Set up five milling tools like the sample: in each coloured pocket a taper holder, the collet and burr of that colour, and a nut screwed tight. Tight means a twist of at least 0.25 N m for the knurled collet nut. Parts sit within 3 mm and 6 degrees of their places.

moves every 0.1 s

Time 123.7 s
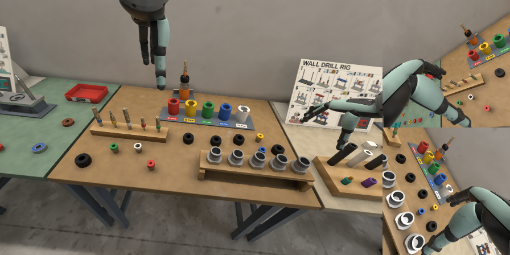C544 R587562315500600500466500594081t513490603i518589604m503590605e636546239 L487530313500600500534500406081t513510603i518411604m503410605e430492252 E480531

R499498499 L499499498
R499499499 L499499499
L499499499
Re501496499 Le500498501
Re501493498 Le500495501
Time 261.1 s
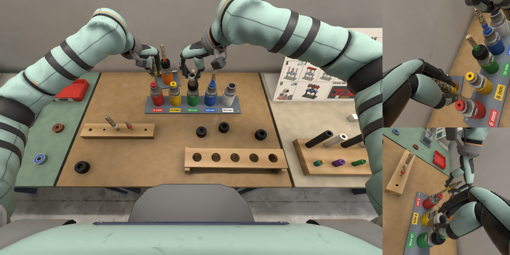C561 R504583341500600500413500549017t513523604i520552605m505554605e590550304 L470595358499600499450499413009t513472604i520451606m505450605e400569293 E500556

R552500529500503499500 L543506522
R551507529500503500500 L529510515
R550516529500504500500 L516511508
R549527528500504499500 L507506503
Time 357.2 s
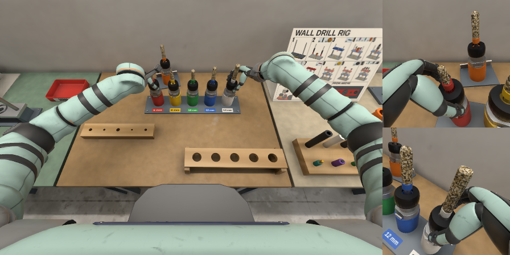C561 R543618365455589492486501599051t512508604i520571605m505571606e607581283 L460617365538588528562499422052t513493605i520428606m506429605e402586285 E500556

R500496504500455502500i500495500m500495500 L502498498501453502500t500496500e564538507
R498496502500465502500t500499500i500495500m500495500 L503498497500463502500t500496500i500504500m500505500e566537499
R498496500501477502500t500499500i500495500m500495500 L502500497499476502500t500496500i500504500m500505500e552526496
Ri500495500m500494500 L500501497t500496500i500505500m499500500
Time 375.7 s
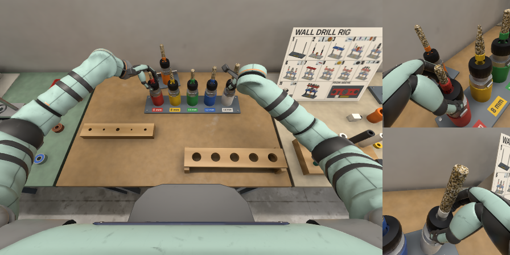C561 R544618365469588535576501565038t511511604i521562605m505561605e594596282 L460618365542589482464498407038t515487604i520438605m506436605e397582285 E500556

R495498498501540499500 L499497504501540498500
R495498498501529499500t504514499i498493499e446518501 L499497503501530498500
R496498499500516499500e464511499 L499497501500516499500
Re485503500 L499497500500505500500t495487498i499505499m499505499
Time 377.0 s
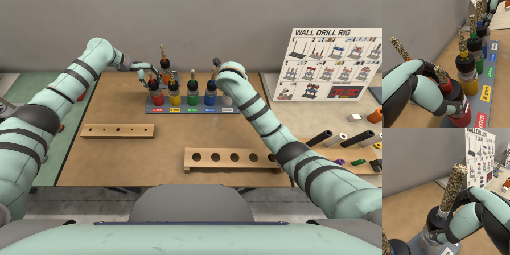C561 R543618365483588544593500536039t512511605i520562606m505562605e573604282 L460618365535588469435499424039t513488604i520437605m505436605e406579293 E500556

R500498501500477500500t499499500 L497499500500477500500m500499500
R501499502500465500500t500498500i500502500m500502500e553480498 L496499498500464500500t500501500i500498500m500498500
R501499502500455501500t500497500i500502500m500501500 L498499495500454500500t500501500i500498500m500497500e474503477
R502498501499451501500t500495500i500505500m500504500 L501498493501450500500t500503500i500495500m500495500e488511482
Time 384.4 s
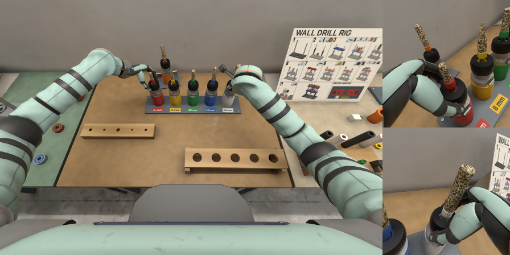C561 R543618365466589532567499574045t511508604i520566605m504566606e592599279 L460618365545589489478499402045t513492605i520435606m505434606e397580284 E500556

R504498501499449501500t501498500 L503498493501450500500t499503500m500494500
R503498502499449501500m501503500 L502498496501448500500t499500500i500495500
R503498504499450501500t501503500i500498500m500498500 L502498498501447500500t499497500i500502500m500502500
R502497505500451502500t501506500i500495500m500495500 L502499498501447500500t500494500i500504500m500505500
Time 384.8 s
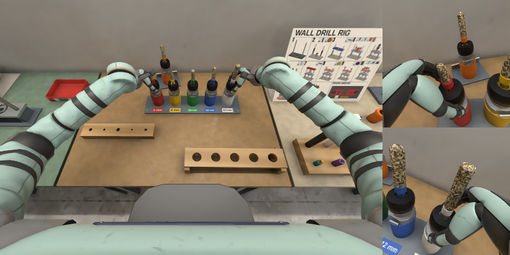C561 R543619365455589497497501600052t512507604i520571605m505571606e606584282 L460618365540588524553499415053t513494605i520428606m505429606e403591282 E500556

R501496505500452502500m500495500 L502499497500448501500i500504500m500505500
R499496503500459502500t500505500i500495500m500494500 L503498497500457502500t500495500i500505500m500506500e568528504
R498496501500468502500t500499500i500495500m500494500 L503498497500468502500t500496500i500505500m500506500e563521499
R498497499501482501500t500499500i500495500m500494500 L501500497499482501500t500501500i500505500m500506500e542512497
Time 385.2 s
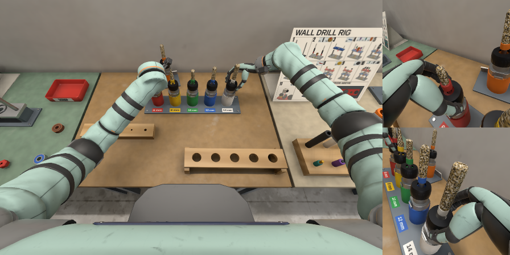C561 R544618366462588472440500580042t513511605i520565605m505565606e598580291 L460617365518588544593499464042t513489605i520434606m505435606e429604282 E500556

R497497498500495500500i501500500m500497500 Li500506500m500501499
R498497497500501500500t500506500i500498500m500498499 L500500497500501502500i500506500
R499498497500503500500t500512499i500496499m500496498 L500500497500503501500i500503500
R500499498500510499500t501516498i499493499m500494498 L500499498499510500500t500494500i499503499m500505499
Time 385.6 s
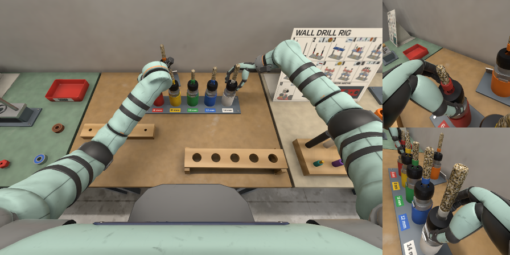C561 R543618365463588471438500579040t512511605i520564605m505563606e598580291 L460618364516588545594500467042t512491605i521438606m506435605e432605281 E500556

R501499498500520499500t501514498m500493498 L499499499499520500500t501489499i499505499m500507499
R502499497500532500500t502515498i499493499m500492498e522505480 L498499501500533500500t501485498i499508498m500509498
R501499495500543500500 L497499502500545500500
R499500494500547500500e512510482 L497499502499551500500t500486498i499509498m500509498
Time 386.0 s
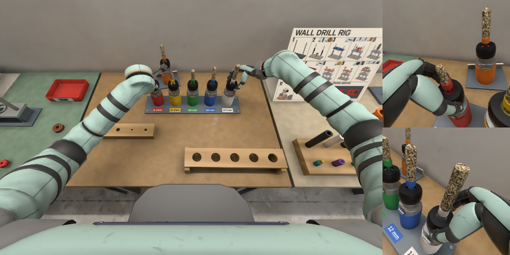C561 R544618365455589490481501598039t513512604i520564605m505563605e607581283 L460618365534589532568501427038t513488604i520438605m506437605e412599281 E500556

R498500495500548501500e496521488 L498499502499552499500
R498499496500549500500e481528495 L498499502499552499500i499508499
R498499496501550500500e467532502 L498499502500552499500
R497499496501550500500 L498499503500551499500e502481517
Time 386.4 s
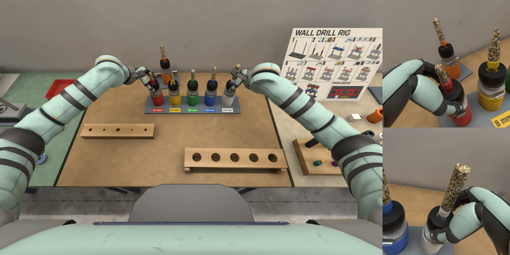C561 R544618365459588524552501585039t512512604i520563605m505563605e601592280 L461618365545589497495499400038t513488604i521438605m506437605e397584282 E500556

R496498497500550499500 L499499504500550499500
R496498498500542499500 L500498503500543498500
R496498498500530499500e444519502 L500497502500532498500
R497499498499517498500t505515498e461512499 L500497500500519499500
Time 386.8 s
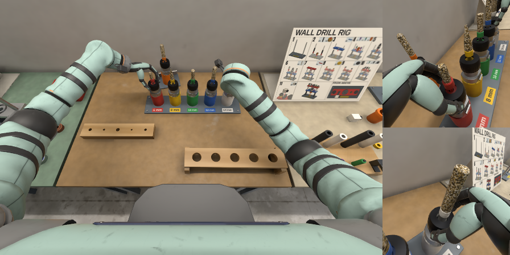C561 R544618364480588544592501540038t510512604i520563605m505563605e577603282 L460618366537588470437500422038t515489605i520438606m506438605e406580292 E500556

R498499498499507498500 Lt497487498i499508499m499505499
Lt496486498m500506499
Li499509498
L500498498t497486498
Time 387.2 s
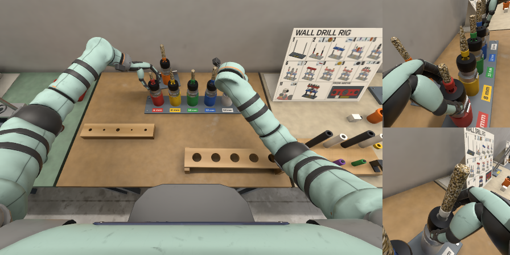C561 R544618364484588545594500534038t511512604i520563605m505563605e572605281 L460618365535588468433500426038t514488605i520437606m505438605e408579293 E500556

Lm500507498
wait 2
R500498499500500500500
Rt506515498
hold
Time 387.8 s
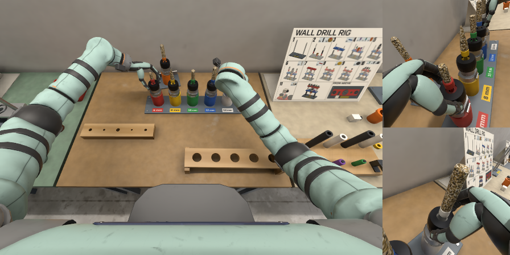C561 R544618364484588545594500533038t512512604i520563605m505563605e573605281 L461618365535588468433500426038t514488605i520438606m505438605e408579293 E500556

hold
Rt504512498i499495499m500494498 Lt497489499i500507499m500505499
R499498499t501505500i500498500m500498500 Lt499496500i500503500m500502500
Rt499500500i500501500m500501500 Lt500501500i500499500m500499500
Rt500499500i500501500m500501500 Lt500501500i500499500m500499500
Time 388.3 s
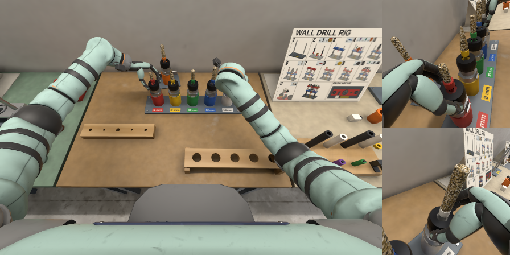C561 R544618364484588545594500533040t512511605i520564605m505564606e573605281 L460618365535588468433500426040t514489605i520437606m505437606e408579293 E500556

Rt500498500i500502500m500502500 Lt500502500i500498500m500498500
Rt501498500i500502500m500502500 Lt500502500i500498500m500498500
Rt500496500i500505500m500506500 Lt500505500i500494500m500494500
Rt501498500 Lt500502500m500493500
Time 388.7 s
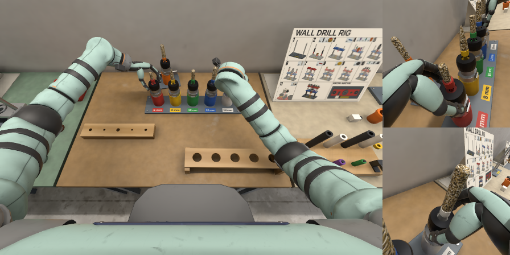C561 R544618364484588545594500534047t512508605i520568605m505568606e572605281 L461618365535588468433500426048t514493605i520432606m505433606e408579293 E500556

Lt499500500m500495500
Rt501501500
R501499499500499500500 L501498499500499500500
R501499499500491500500 L500498498500492500500
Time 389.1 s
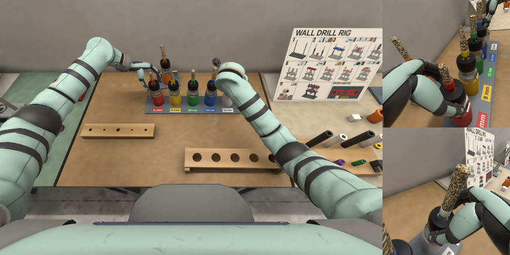C561 R544618364483588544593500536050t513508605i520570605m505571606e573605281 L461618365536588469435500424050t513492605i520429606m505429606e408579293 E500556

R501499500500482500500 L499499498500483500500
R502498501500472500500m500499500 L499499497500471501500
R503498501500462500500e555476498 L499499495500462501500
R503498500499458501500 L500498494501459500500e480504481
